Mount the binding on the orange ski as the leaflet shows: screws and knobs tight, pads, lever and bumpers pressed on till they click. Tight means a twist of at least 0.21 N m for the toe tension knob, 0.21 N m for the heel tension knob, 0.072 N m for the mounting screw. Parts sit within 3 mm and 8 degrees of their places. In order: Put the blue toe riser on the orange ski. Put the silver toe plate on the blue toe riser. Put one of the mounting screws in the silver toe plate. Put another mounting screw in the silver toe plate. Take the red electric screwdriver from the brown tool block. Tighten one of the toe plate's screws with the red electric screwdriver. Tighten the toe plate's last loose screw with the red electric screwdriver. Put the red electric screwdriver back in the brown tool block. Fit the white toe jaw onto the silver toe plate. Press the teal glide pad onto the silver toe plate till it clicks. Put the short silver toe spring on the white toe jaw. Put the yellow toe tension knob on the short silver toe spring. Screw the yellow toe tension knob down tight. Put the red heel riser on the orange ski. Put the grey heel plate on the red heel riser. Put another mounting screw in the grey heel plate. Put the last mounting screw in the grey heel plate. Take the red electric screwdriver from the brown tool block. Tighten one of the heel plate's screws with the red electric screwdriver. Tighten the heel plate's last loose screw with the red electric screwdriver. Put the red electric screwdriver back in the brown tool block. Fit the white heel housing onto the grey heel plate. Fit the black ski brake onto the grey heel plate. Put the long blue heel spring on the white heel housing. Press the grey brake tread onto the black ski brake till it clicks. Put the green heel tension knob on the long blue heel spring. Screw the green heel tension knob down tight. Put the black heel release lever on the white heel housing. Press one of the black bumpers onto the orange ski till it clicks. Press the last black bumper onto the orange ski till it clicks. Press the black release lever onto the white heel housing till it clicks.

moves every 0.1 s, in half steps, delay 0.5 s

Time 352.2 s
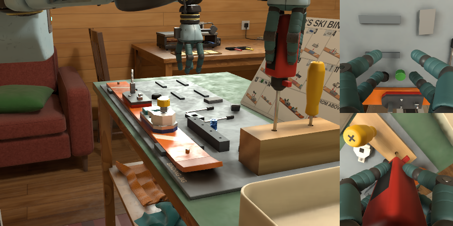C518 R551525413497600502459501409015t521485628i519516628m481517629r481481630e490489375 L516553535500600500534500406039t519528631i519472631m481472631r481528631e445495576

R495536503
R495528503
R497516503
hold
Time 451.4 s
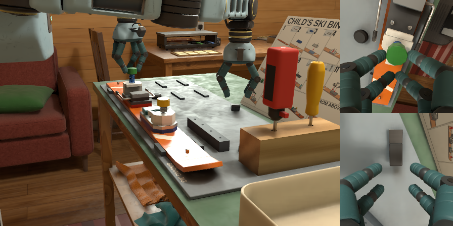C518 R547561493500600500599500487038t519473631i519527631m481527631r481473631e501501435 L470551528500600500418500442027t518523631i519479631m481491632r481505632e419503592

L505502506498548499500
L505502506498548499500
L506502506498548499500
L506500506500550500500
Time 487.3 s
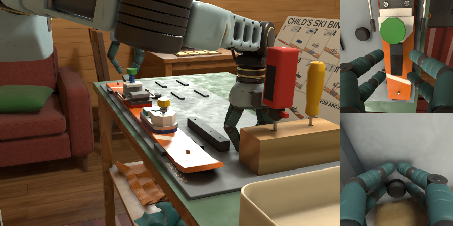C518 R542574434500600500600500508002t519491631i519508631m481524631r481477631e493503381 L468552535506600504405507470034t518525631i519475631m481475631r481525631e410503594

hold
Rm500483494
hold
hold
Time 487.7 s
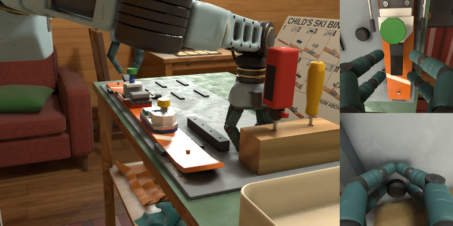C518 R543574433500600500600500508000t519493631i519506631m481522631r481479631e493503381 L468552535506600504405507470034t518525631i519475631m481475631r481525631e410503594

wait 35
R498486501 L497482503
R498468501 L503462505498502499500t500505500i500494500m500494500r500506500
R494438500500502500500 L526460512498508501500t500506500
R486414498500506500500 L557474519498518506500m500494500
R464402487499520502500 L589504529497526510500r500503500
R437406473499536502500 L611532534495532509500
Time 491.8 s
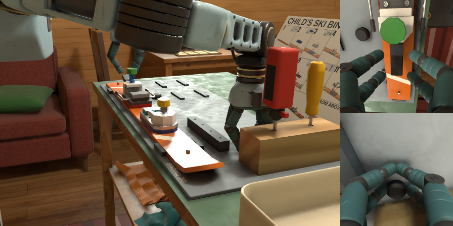C518 R543574433500600500600500508000t519494630i519505630m481521631r481479631e493503381 L468552535506600504405507470034t518525631i519475631m481475631r481525631e410503594

R405438456499556502500 L603562531496530507500
R380470442499572502500 L580582524496524505500
R361498435499582502500 L548584515499516502500
R357514433499584502500 L522574509
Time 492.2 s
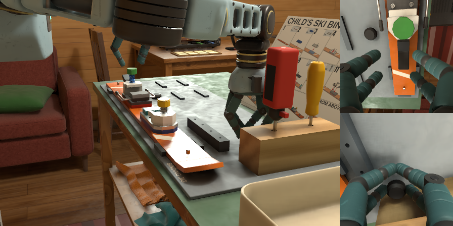C518 R541563433501600500600499505000t519494630i519505630m481521631r481479631e492500378 L475547537504600503403504476044t518531631i519470631m481470631r481530631e415502593

R371532442499576504500 L507552504
R393546453499564504500
R427558472499544504500
R455558484499526504500
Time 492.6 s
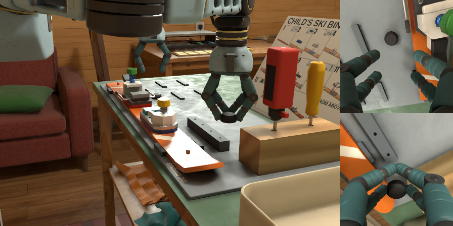C518 R528555426501600500597499478000t519494630i519505630m481521631r481480631e485497369 L488555540499600500401499489045t518531631i519469631m481469631r481531631e422505590

R476546495
hold
hold
hold
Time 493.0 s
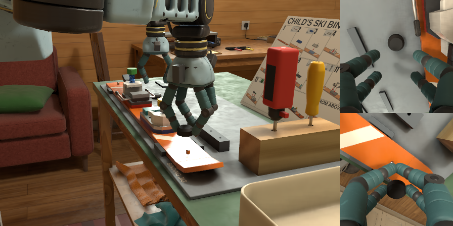C518 R510560417501600500581499442000t519494630i519505630m481521631r481480631e470495357 L490562541499600500400499492045t518531631i519469631m481469631r481531631e424508589

hold
hold
hold
hold
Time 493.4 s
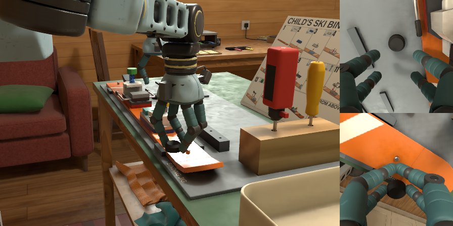C518 R506566415500600500577500436000t519494630i519505630m481521631r481480631e466495356 L490563541500600501400500492045t518531631i519469631m481469631r481531631e424508589

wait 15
R512504522
R528506538498500501500
R541508552 L499504504498500499500
R542508555497500503500 L499504504
R531510543
R515512526
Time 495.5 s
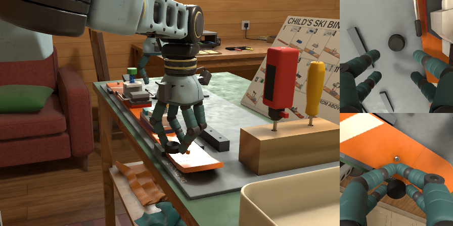C518 R506566415500600500576500436000t519494630i519505630m481521631r481480631e467495356 L490563541500600501400500492045t518531631i519469631m481469631r481531631e424508589

R505512512
R498514506
R497518503
R496520505e485490487
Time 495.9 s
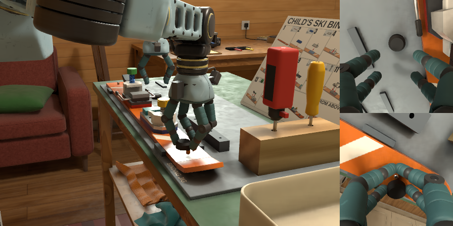C518 R512567421499600498577500436000t519494630i519505630m481521631r481480631e474498361 L490563541500600500400500492045t518531631i519469631m481469631r481531631e424508589

hold
hold
R497504503
hold
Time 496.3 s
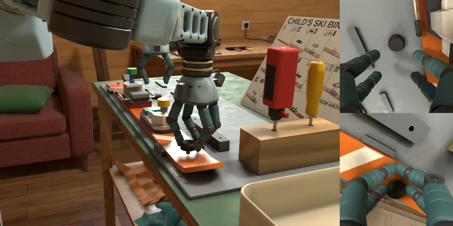C518 R513569423498600498577500436000t519494630i519505630m481521631r481480631e477499363 L490563541500600500400500492045t518531631i519469631m481469631r481531631e424508589

hold
hold
Rt500507497i500489494m500486496r500514496
R499502504t500495499i500503498m500495498r500505498
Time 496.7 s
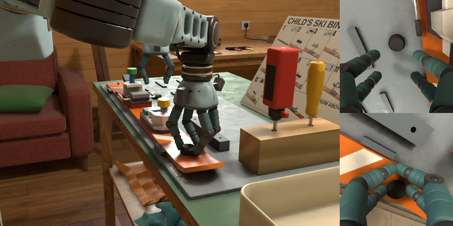C518 R513571423499600498577500436000t519494630i519505630m481521631r481480631e478499363 L490563541500600500400500492045t518531631i519469631m481469631r481531631e424508589

Rt500482501i500518501m500505500r500495500
Rt500478501i500524501m500508500r500492500
R497500503t500480501m500509500r500491500
R497500503t500485500m500506500r500494500
R497492503t500490500i500505500m500502500r500497500
R495482503
R495474503t500501500
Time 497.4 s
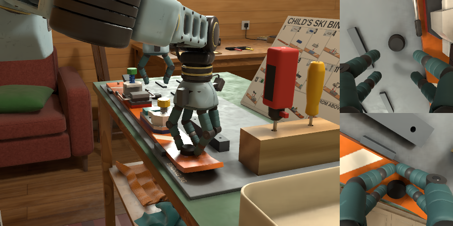C518 R514571423499600498577500436003t519489630i519508630m481522631r481478631e478499363 L490563541500600500400500492045t518531631i519469631m481469631r481531631e424508589

R495472503t500504500
R497480503
Rt500503500
R497496503
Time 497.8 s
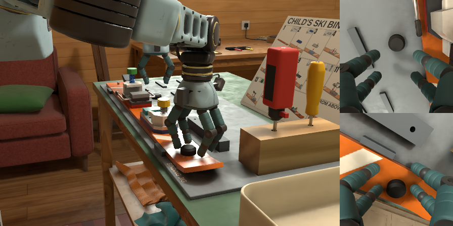C518 R514571423498600498577500436046t519467631i519529631m481529631r481471631e478498363 L490563541500600500400500492045t518531631i519469631m481469631r481531631e424508589

Rt500505500i500495500m500496500r500504500
hold
Rt500505500i500495500m500496500r500504500
Rt500505500i500495500m500496500r500504500
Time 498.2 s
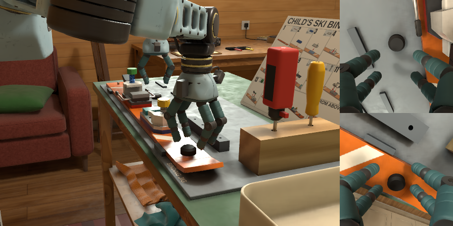C518 R513567423499600498577500436043t519470631i519529631m481529631r481471631e477498363 L490563541500600500400500492045t518531631i519469631m481469631r481531631e424508589

R499502504t500504500i500495500m500496500r500504500
Rt500504500i500495500m500496500r500504500
Rt500504500i500495500m500496500r500504500
Rt500504500i500495500m500496500r500504500
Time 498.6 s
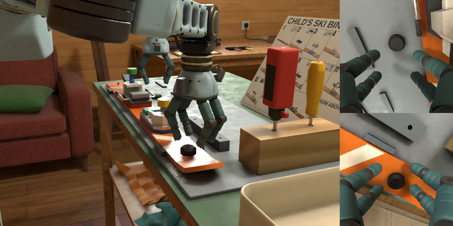C518 R513566423499600498577500436037t519474631i519526631m481527631r481473631e477497363 L490563541500600500400500492045t518531631i519469631m481469631r481531631e424508589

Rt500504500i500495500m500496500r500504500
Rt500504500i500495500m500496500r500504500
Rt500504500i500495500m500496500r500504500
Rt500504500i500495500m500496500r500504500
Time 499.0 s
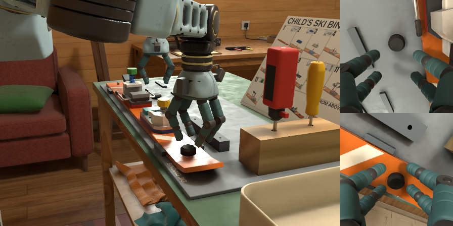C518 R513566423499600498577500436026t519479631i519521631m481523631r481477631e477497363 L490563541500600500400500492045t518531631i519469631m481469631r481531631e424508589

Rt500504500i500495500m500499500r500504500
Rt500504500i500495500m500502500r500498500
Rt500504500i500495500
Rt500504500i500495500
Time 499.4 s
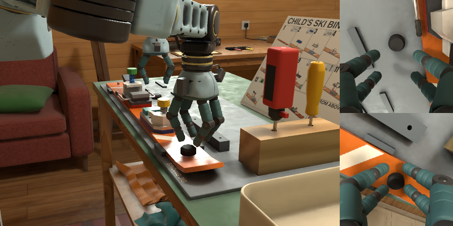C518 R513566423499600498577500436016t519483631i519515631m481518631r481481631e477498363 L490563541500600500400500492045t518531631i519469631m481469631r481531631e424508589

Rt500504500i500496500
Rt500504500
hold
Rt500507496i500487493m500488496r500512496
